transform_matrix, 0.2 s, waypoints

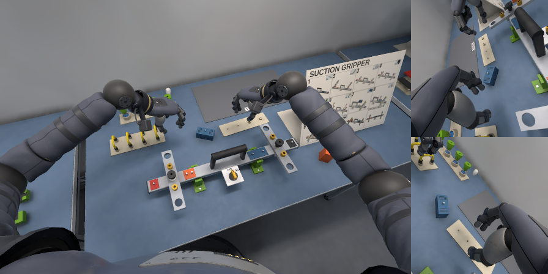R 577 -82 153, 1 1 -100, 69 72 1, 39, tips 15 20 124, 24 73 125, 7 74 125, -10 40 66, -21 39 60. L 493 162 152, 1 0 -100, -62 79 -1, 39, tips 15 -20 124, 24 -74 126, 6 -74 126, -10 -40 66, -21 -39 60. Base. Head 6 57. Camera 112 7 690, 55 6 -84, 10 -99 0
right matrix: -0.721 0.693 0.007 0.577 0.693 0.721 0.010 -0.082 0.002 0.013 -1.000 0.153; gripper: 0.039; thumb: 0.015 0.020 0.124; index: 0.024 0.073 0.125; middle: 0.007 0.074 0.125; ring: -0.010 0.040 0.066; little: -0.021 0.039 0.060
left matrix: -0.788 -0.615 0.011 0.493 -0.615 0.788 0.000 0.162 -0.009 -0.007 -1.000 0.152; gripper: 0.039; thumb: 0.015 -0.020 0.124; index: 0.024 -0.074 0.126; middle: 0.006 -0.074 0.126; ring: -0.010 -0.040 0.066; little: -0.021 -0.039 0.060
base: 0.000 0.000 0.000
head: 0.103 0.994

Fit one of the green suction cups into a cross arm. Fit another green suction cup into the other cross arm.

right matrix: -0.721 0.693 0.000 0.582 0.693 0.721 0.010 -0.082 0.007 0.008 -1.000 0.150; little: -0.021 0.039 0.059
left matrix: -0.788 -0.615 0.004 0.498 -0.615 0.788 0.000 0.162 -0.003 -0.002 -1.000 0.149; little: -0.021 -0.040 0.059
base: 0.041 0.000 0.003
head: 0.102 0.993
